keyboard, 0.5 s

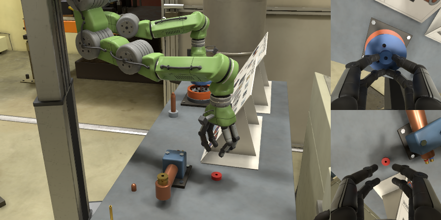R 148 587 1007, -1 100 0, -73 -1 68, 30, tips 19 -25 146, 18 22 146, -18 22 146, -18 -22 146. L 135 581 1646, 0 100 0, 8 0 -100, 24, tips 18 19 146, 18 -20 146, -18 -5 141, -18 6 141. Base. Camera 699, -1 41 91, 100 2 0

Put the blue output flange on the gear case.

R> z6 L> d1 f2 w2 x15
